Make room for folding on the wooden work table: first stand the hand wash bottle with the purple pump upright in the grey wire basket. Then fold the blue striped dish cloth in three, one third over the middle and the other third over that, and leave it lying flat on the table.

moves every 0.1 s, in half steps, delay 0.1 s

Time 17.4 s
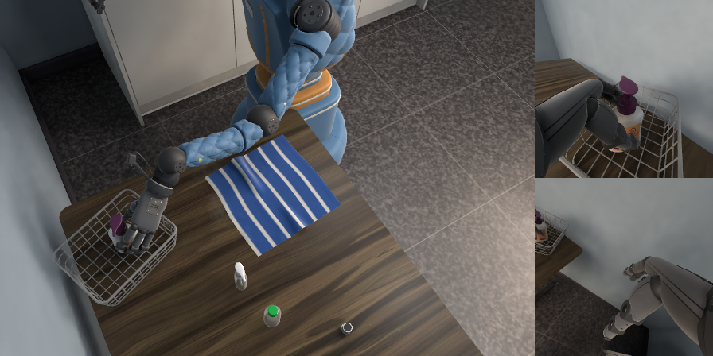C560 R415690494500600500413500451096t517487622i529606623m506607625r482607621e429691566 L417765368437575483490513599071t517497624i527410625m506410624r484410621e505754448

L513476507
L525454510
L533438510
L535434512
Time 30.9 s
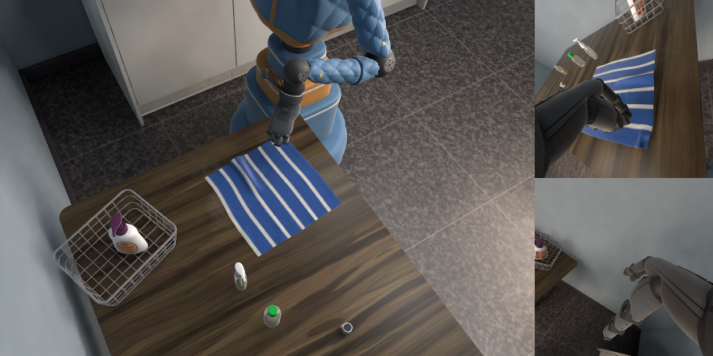C560 R415645493500600500413500451096t517487622i529606623m506607625r482607621e451645566 L516775448503600509531491595000t517456623i524447625m506452622r487459561e592745499

L518528529490486503500t500517501i501487501m500483502r500501505
L516530529490486503500t500518501i501488500m500483502r500501504
L513528521492488503500i501492500
L509522515494492500500t500505500r500500501
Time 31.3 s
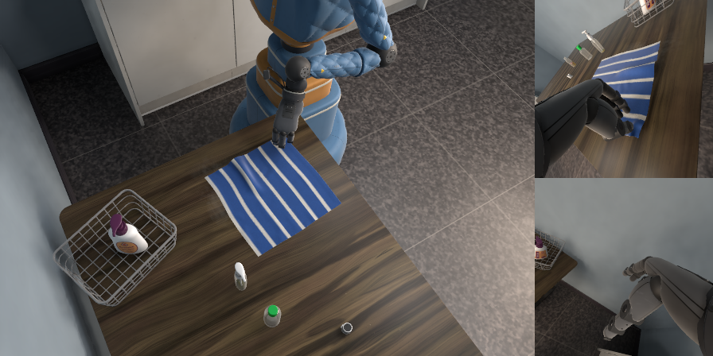C560 R415645494500600500413500451096t517487622i529606623m506607625r482607621e451645566 L519781452500600503523497597020t517471623i525435625m506435624r487460566e594746508

L505516508496496500500
L502514506
L500512502
L500512502
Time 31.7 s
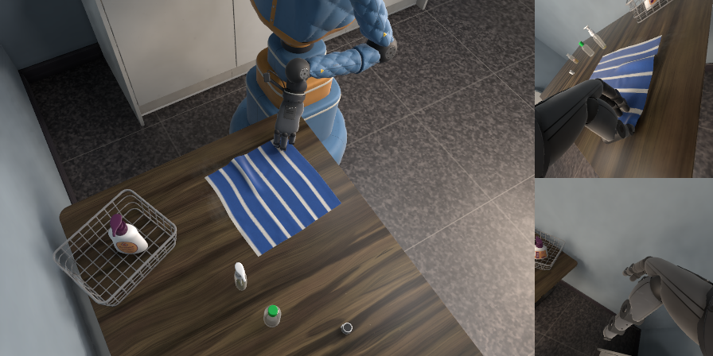C560 R415645494500600500413500451096t517487622i529606623m506607625r482607621e451645566 L520786453500600501520499598025t517474623i525433625m506432624r487460566e595746513

hold
Li500498500
Li500498500
hold
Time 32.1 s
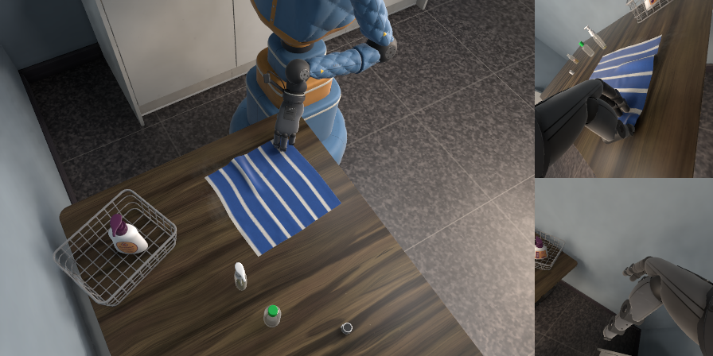C560 R415645494500600500413500451096t517487622i529606623m506607625r482607621e451645566 L519786453500600500520500598025t517474623i525434624m506432624r487460566e595746513

Lt500498500i500502500m500502500
Lt500496500i500504500m500504500
hold
Lt500495500i500504500m500504500
Li500504500m500504500
Lt501495500i500504500m500504500
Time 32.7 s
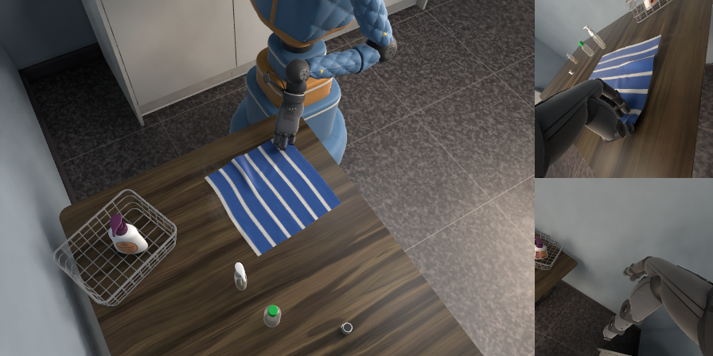C560 R415645494500600500413500451096t517487622i529606623m506607625r482607621e451645566 L519786453500600500520500598018t516472624i525438624m506437624r487460566e595746513

Lt501495500i500504500m500504500
Lt501494500i500504500m500504500
Lt501493499i500504500m500504500
Lt501492499i500505500m500505500
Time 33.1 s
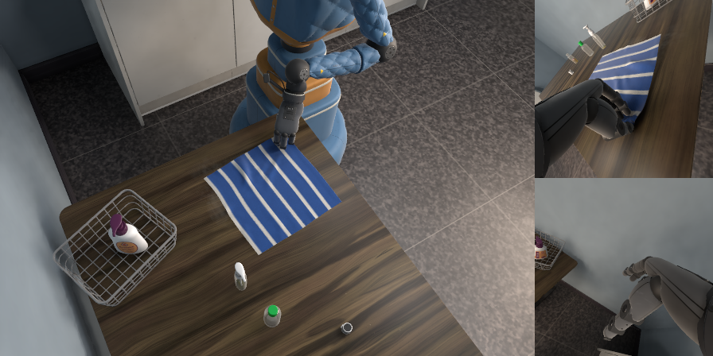C560 R415645494500600500413500451096t517487622i529606623m506607625r482607621e451645566 L519786454500600501520499598013t516470624i525441625m506441624r487460566e595746513

Lt501492499i500505500m500505500
Li500505500m500505500
Lt500495500i500505500m500505500
Lt500496500i500505499m500505500
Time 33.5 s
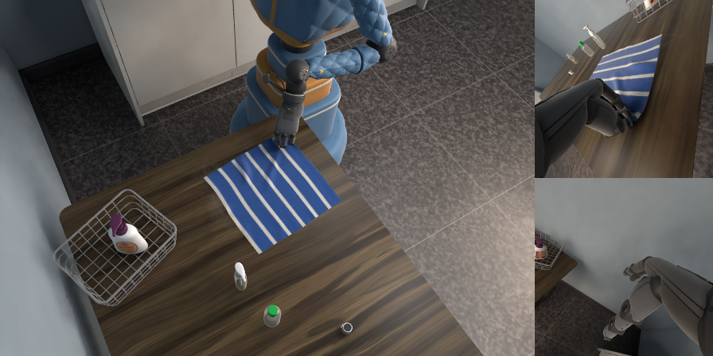C560 R415646494500600500413500451096t517487622i529606623m506607625r482607621e451645566 L519786453500600500520500598000t517463624i524447625m506447624r487460566e595746513

Lt500495500i500505499m500505500
Lt501491497i499506498m500504498
L502500502504502498500t503477491i499514495m500510494r500500498
L498484494506508498500t505464482i498521490m500517489r500500497
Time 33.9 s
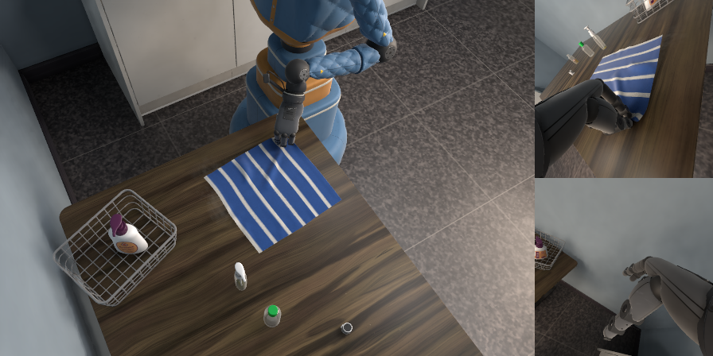C560 R415645494500600500413500451096t517487622i529606623m506607625r482607621e451645566 L519785453500600500520500598000t517463624i524448625m506450625r487460566e595746513

L493466488508512497500t506461479i498523489m500518488
L491454487508514497500m500517489r500500497e494496446
L491454485508514497500r500500497e492494444
L491458487508512499500t506469482m500511493e489496453
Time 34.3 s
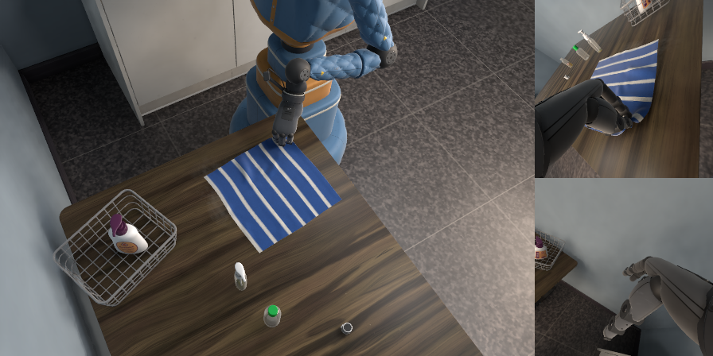C560 R415645493499600500413500451096t517487622i529606623m506607625r482607621e451645566 L518780451502600506527494596000t516455622i524451625m506456621r487460563e594745505

L493468490506508500500r500500497
L498484498t506470483
Lt503488495i499511496m500499500r500499497
Li499508496r500499499
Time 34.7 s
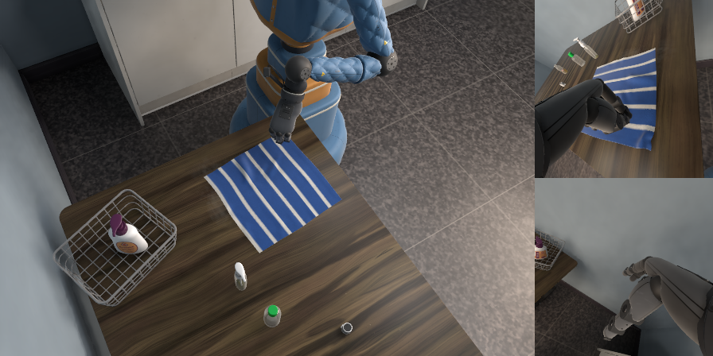C560 R415645493500600500413500451096t517487622i529606623m506607625r482607621e451645566 L517774449503599510533490594000t516454622i524449625m506457621r487460559e593745498

Lt502490496i499508496m500498500r500499500
Lt503484493i499512495m500502499r500499501
Lt505472485i498519491m500508495
L502500504500498500500t505472485
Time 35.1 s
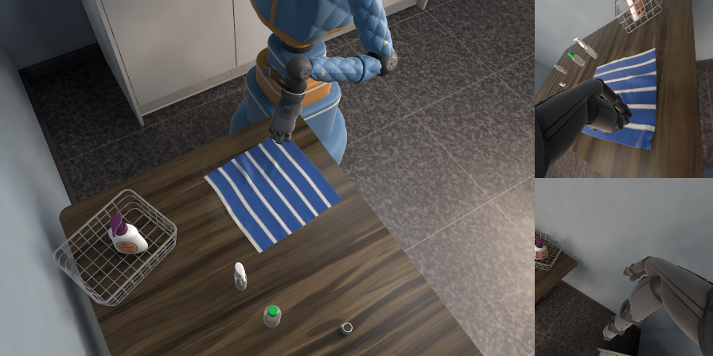C560 R415645494500600500413500451096t517487622i529606623m506607625r482607621e451645566 L517774449503599510533490594000t517454622i524447625m506456621r487459559e593745498

L507506512496490500500t503487493i499509495m500498499r500501502
L511514519494480500500t501510501i501493499m500483503r500501505
L514520525492474503500t500523503i501485500m500477504r500501506
L514524527490472503500t500524503i501488500m500481504r500501505
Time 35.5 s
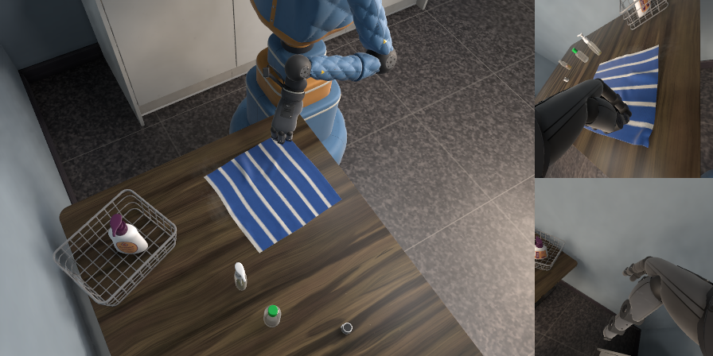C560 R415645493500600500413500451096t517487622i529606623m506607625r482607621e451645566 L518776450502600508526492596000t517452620i524444625m506453620r487459561e593746502

L516524527490472501500t499518502i501490500m500486502
L514520523492476501500
L509516515496484500500r500500501
L505514508498492500500
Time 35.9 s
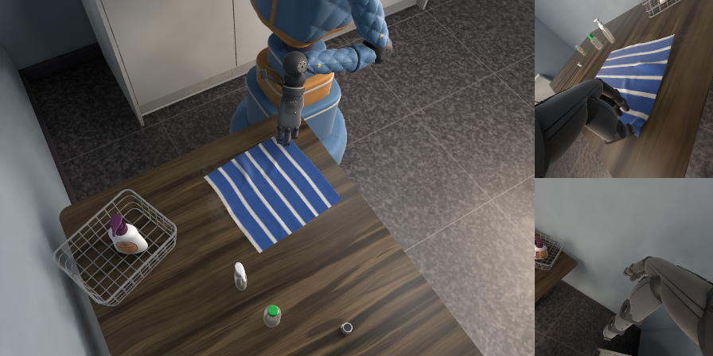C560 R415645494500600500413500451096t517487622i529606623m506607625r482607621e451645566 L521781455500600502506498600028t517475624i525431625m506431624r487460566e592748514

L500514504
L500514502
L500512502
L502510504
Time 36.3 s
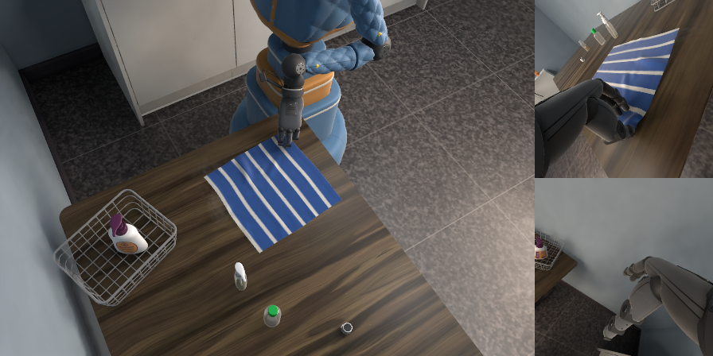C560 R415645493500600500413500451096t517487622i529606623m506607625r482607621e451645566 L521785456500600501503499600030t517476624i526430625m506430624r487460567e592748517

L502506504
hold
hold
Lt500496500i500503500m500503500
Lt500494500i500504500m500504500
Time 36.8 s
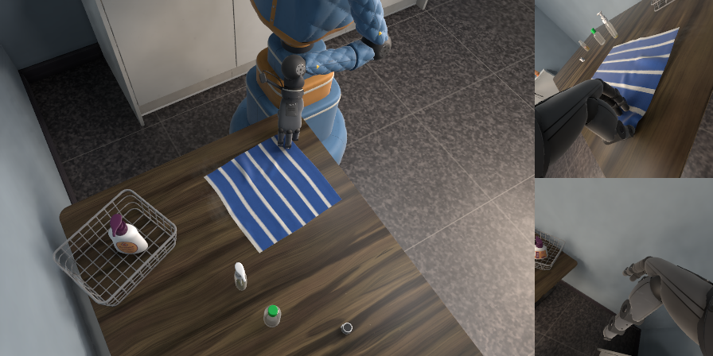C560 R415645494500600500413500451096t517487622i529606623m506607625r482607621e451645566 L521786456499600500502500600029t517476623i526431624m506430624r487460567e592748517

Li500504500m500504500
Lt500495500i500505500m500504500
Lt500495500i500505500m500504500
Li500505500m500505500
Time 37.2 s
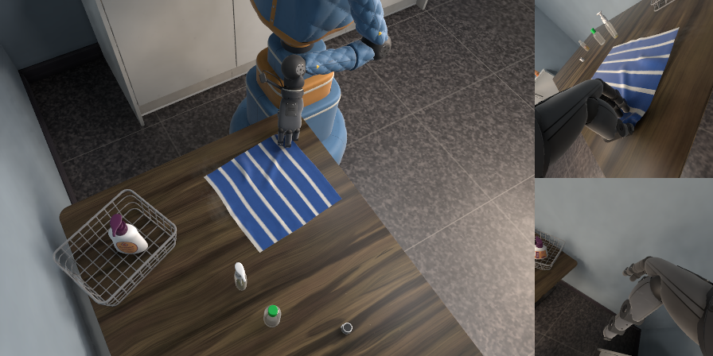C560 R415645494500600500413500451096t517487622i529606623m506607625r482607621e451645566 L521786456499600500503500600020t516472624i525435625m506435624r487460567e592748517

Lt500495500i500505500m500505500
Lt501494500i500505500m500505500
Lt501494500i500505500m500505500
Lt501493499i500505500m500505500
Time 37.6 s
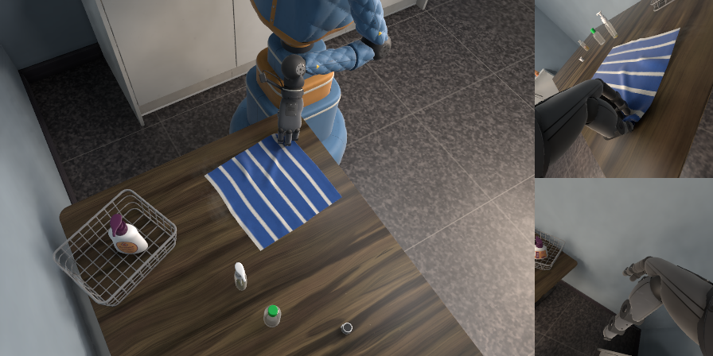C560 R415645494500600500413500451096t517487622i529606623m506607625r482607621e451645566 L521786456499600501503499600011t516469624i525441625m506441624r487460567e592748517

L502508502t501492499i499505500m500505500
Lt500492499i499506500m500505500
Li499506500m500505500
Lt500495500i499506499m500505500
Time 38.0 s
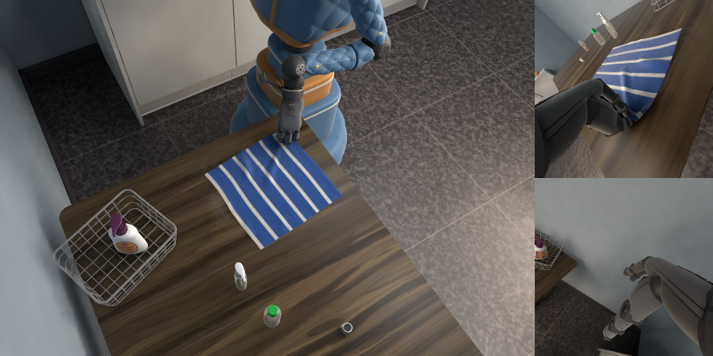C560 R415645494500600500413500451096t517487622i529606623m506607625r482607621e451645566 L521786456499600500502500600000t516462624i524446625m506447625r487460567e592748517

Lt500494500i500501499m500505500
Lt501495499i500505499m500502499
Lt502487496i499510497m500507497r500500498
Lt503479492i499514495m500510494r500500497
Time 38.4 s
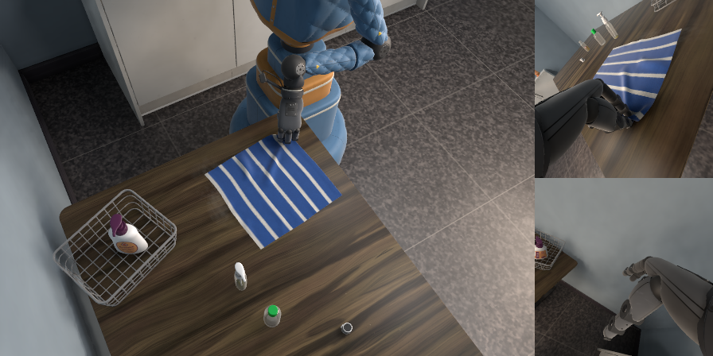C560 R415645494500600500413500451096t517487622i529606623m506607625r482607621e451645566 L521785456499600500503500600000t516461625i524447626m506449625r487460567e592748517

Lt503477491i499515494m500512494
Lr500500497
L504504506r500500497
L504500506r500500497
L502492504r500500497
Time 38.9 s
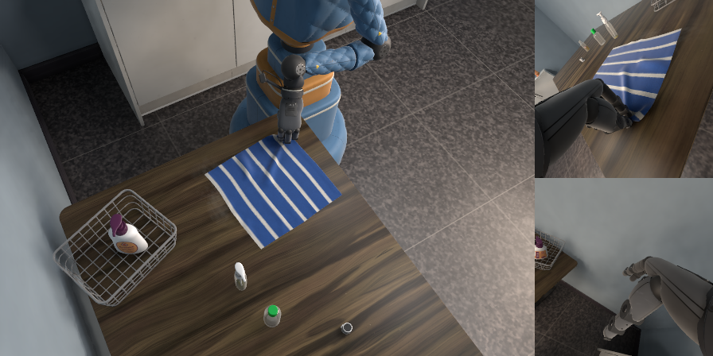C560 R415646494500600500413500451096t517487622i529606623m506607625r482607621e451645566 L521785456500600501503499600000t516461624i524448625m506450625r487460562e592748517

L502482502r500500497e501498490
L498476498502502500500
L494472494504506500500r500499498
L491470487506510500500
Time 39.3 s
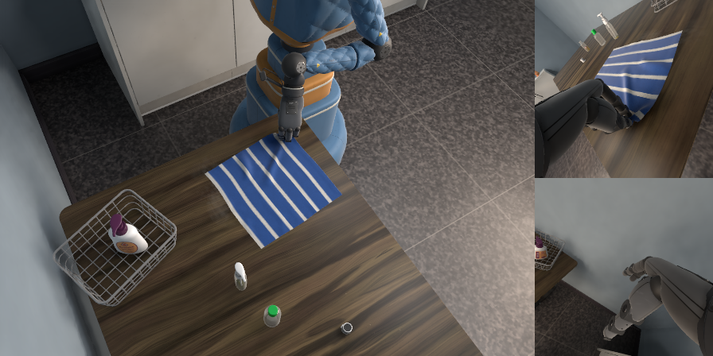C560 R415645494500600500413500451096t517487622i529606623m506607625r482607621e451645566 L521782456500600502504498600000t516461624i524448625m506450625r487460559e591748514

L487466481508514499500r500499499
L487466479510514499500r500499499
L487468481510514499500r500499499
L491478489506510500500r500499499
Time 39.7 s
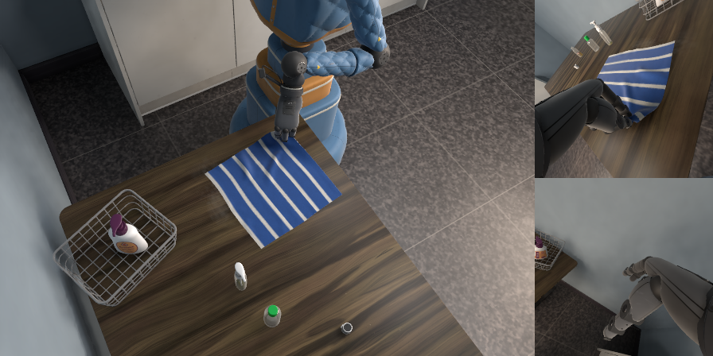C560 R415645493500600500413500451096t517487622i529606623m506607625r482607621e451645566 L518776451501600509513491599000t516461624i524448625m506450625r487458557e588748505

Lr500499499
L500496502
hold
hold
L491494489504508500500
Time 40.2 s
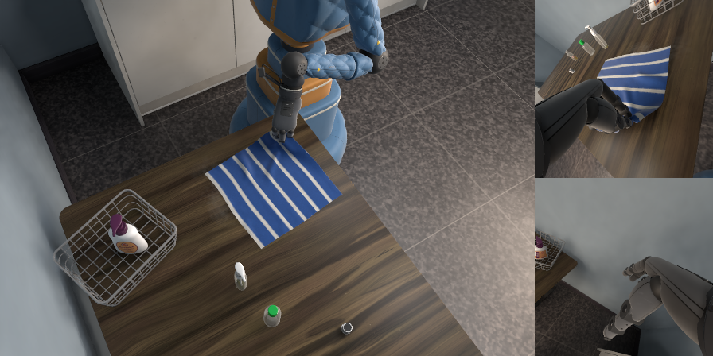C560 R415645494500600500413500451096t517487622i529606623m506607625r482607621e451645566 L517774450501599510516490598000t516461624i524448625m506450625r486457556e588748503

L480490475506516498500
L471486462508524495500
L467484456512528497500
L465484454512528497500
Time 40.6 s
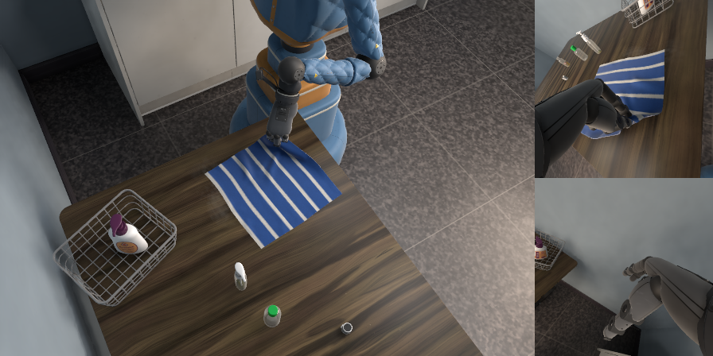C560 R415645493500600500413500451096t517487622i529606623m506607625r482607621e451645566 L512772444505599515530484594000t516461624i524448625m506450625r486457556e582747491

L465488454512530495500
L461494455510528495500
L459502457510526495500
L457512459510526495500
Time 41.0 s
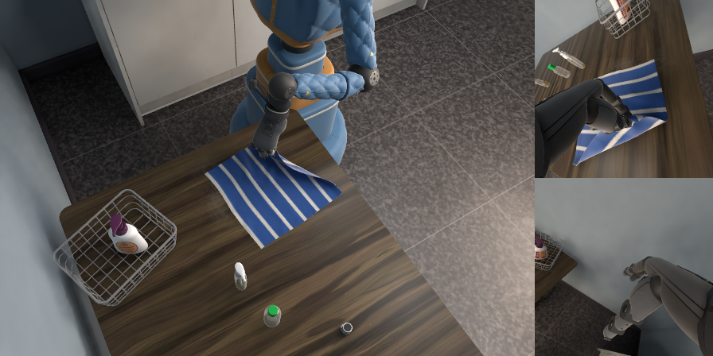C560 R415645493499600500413500451096t517487622i529606623m506607625r482607621e451645566 L504771434513597522548474584000t516461624i524448625m506450625r486457556e573743477

L455516459508524495500
L460516465506520496500
L468512472506516498500
L483506485502510500500
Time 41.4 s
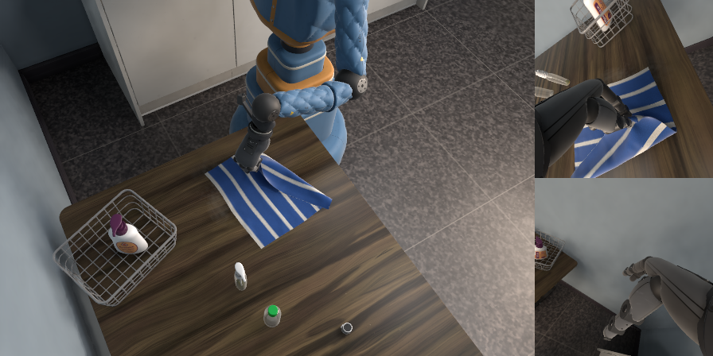C560 R415645493499600500413500451096t517487622i529606623m506607625r482607621e451645566 L496775426521594525559467574000t516461624i524448625m506450625r486457556e565740470

hold
hold
hold
L494498500500510500500
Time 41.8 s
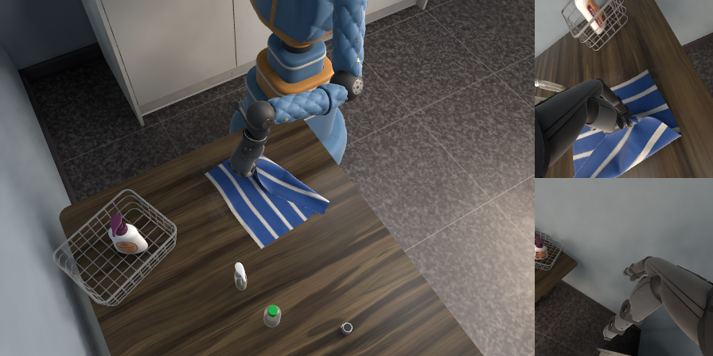C560 R415645494500600500413500451096t517487622i529606623m506607625r482607621e451645566 L494776424522594525562466571000t516461624i524448625m506450625r486457556e563739469

L488500499502522498500
L482498497502530498500
L480498497500534498500
L480500499500536498500
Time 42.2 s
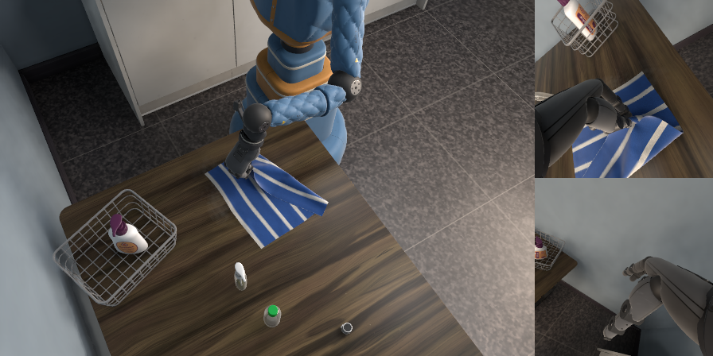C560 R415645493500600500413500451096t517487622i529606623m506607625r482607621e451645566 L491776423527594523571465561000t516461624i524448625m506450625r486457556e561737466

L482500499502534498500
L484500499502530498500
L488498499500522500500
L494496500500512500500
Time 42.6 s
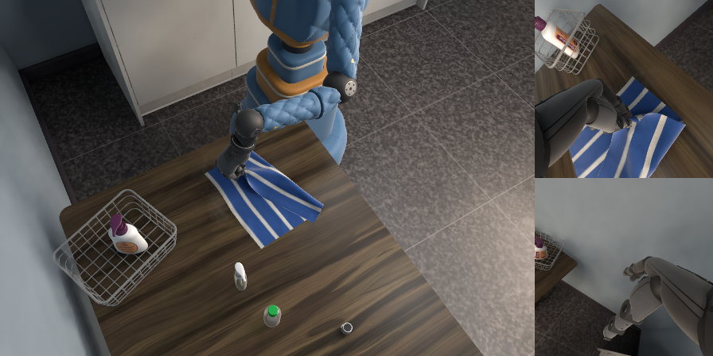C560 R415645493499600500413500451096t517487622i529606623m506607625r482607621e451645566 L487777422534593516584463540000t516461624i524448625m506450625r486457556e557734463

hold
hold
hold
L486502501500504502500
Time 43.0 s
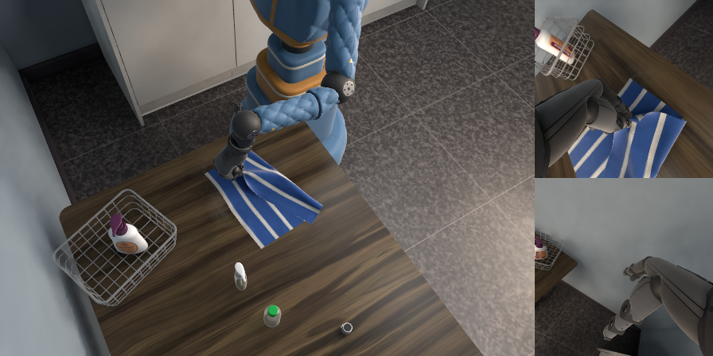C560 R415645493500600500413500451096t517487622i529606623m506607625r482607621e451645566 L487777421535593514586463536000t516461624i524448625m506450625r486457556e556733462

L474506500500508500500
L468504498500510500500
L472504498498508500500
L484502501
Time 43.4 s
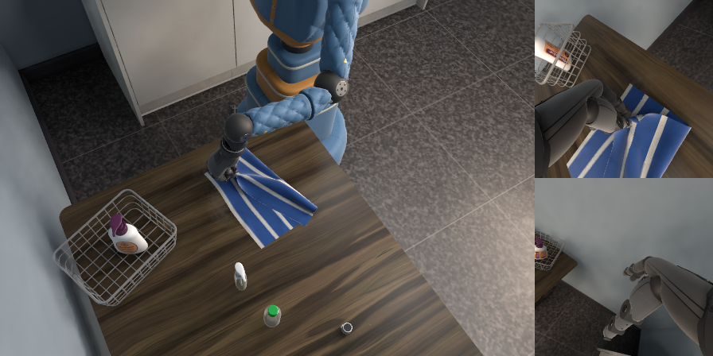C560 R415645493500600500413500451096t517487622i529606623m506607625r482607621e451645566 L481779421535593513588463531000t516461624i524448625m506450625r486457556e551733461

L496498502500502500500
hold
hold
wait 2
L521480517498498502500
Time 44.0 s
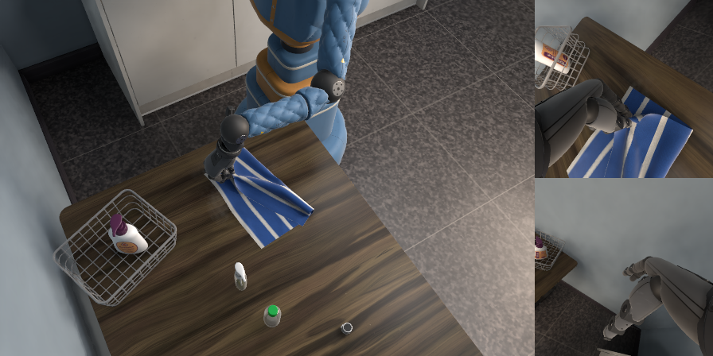C560 R415645493500600500413500451096t517487622i529606623m506607625r482607621e451645566 L480779420535593512588463530000t516461624i524448625m506450625r486457556e549732461

L542464533498496502500
L557460544500496502500
L563466548500496502500
L568478552500496502500
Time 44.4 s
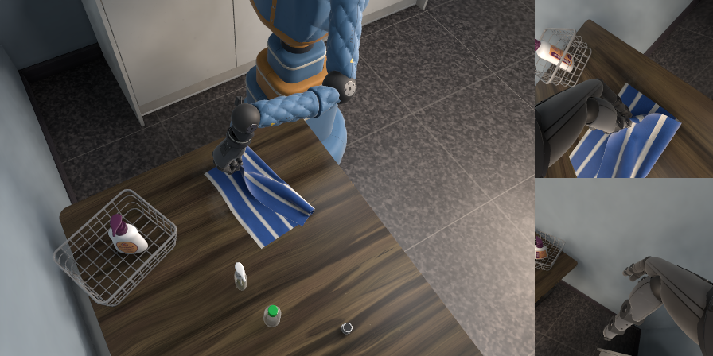C560 R415645493500600500413500451096t517487622i529606623m506607625r482607621e451645566 L487773426534593512588464532000t516461624i524448625m506450625r486457556e559734463

L568490554
L563498548500500500500
L549502539500502500500
L511508521504506494500
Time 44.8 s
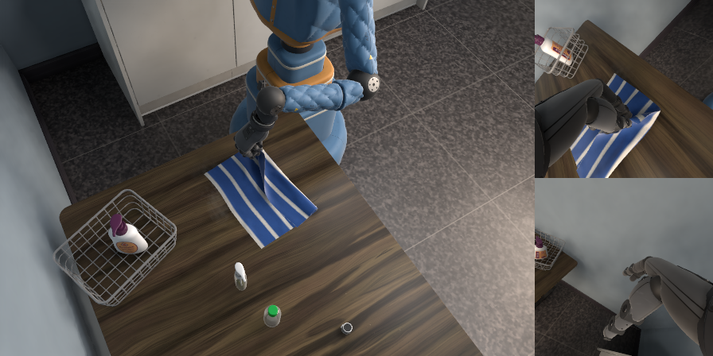C560 R415645494500600500413500451096t517487622i529606623m506607625r482607621e451645566 L501771436532594512588466534000t516461624i524448625m506450625r486457556e576736468

L474514504505512488500
L458518495505516486500
L460520495503516486500
L466520496503514490500
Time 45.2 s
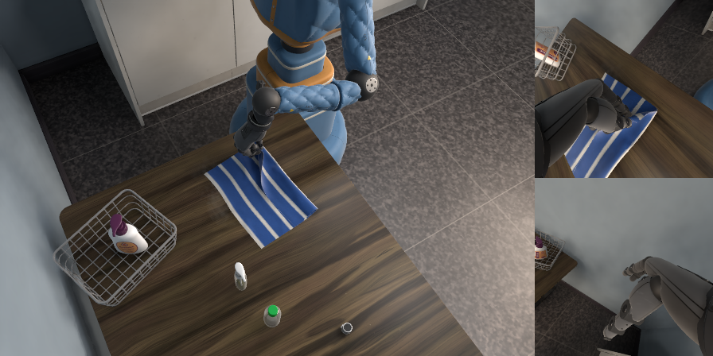C560 R415646493500600500413500451096t517487622i529606623m506607625r482607621e451645566 L498775438541591511587458524000t516461624i524448625m506450625r486457556e568735465

L470520496501512492500
L474522498501512492500
L476522498502512494500
L486512499500508498500
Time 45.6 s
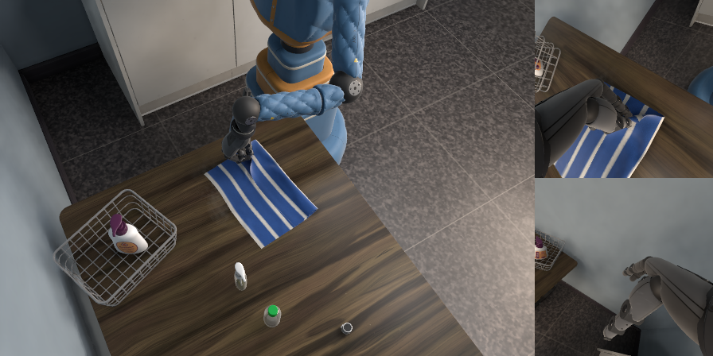C560 R415645493499600500413500451096t517487622i529606623m506607625r482607621e451645566 L492780437548587509586451516000t516461624i524448625m506450625r486457556e560735464

hold
hold
hold
hold
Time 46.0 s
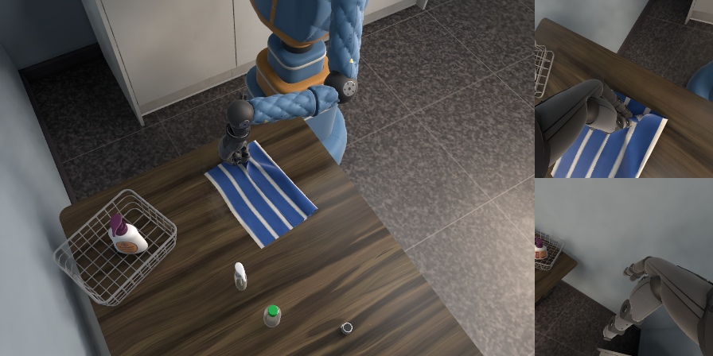C560 R415645494500600500413500451096t517487622i529606623m506607625r482607621e451645566 L491782436549587507586451513000t516461624i524448625m506450625r486457556e558735463

Lt503481492i499511495m500507495r500500501
Lt501497497i500497500m500494499r500501504
Lt501514499i502483500m500480500r500503507
Lt501521500i502478500m500477500r500501506
Lt500522500i502481499m500480500r500500506
